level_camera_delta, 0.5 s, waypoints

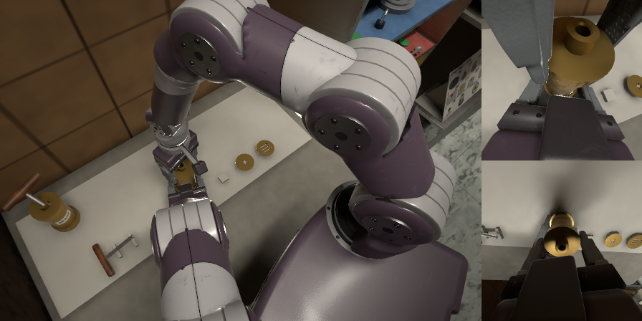R -113 697 335, 0 100 0, 60 0 80, 67. L -111 787 330, -22 57 79, 96 0 27, 67. Base. Camera 822, 5 89 46, 100 -5 0

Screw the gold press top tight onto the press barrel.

R500504500500536500489 L500500500500500500489 B500500500
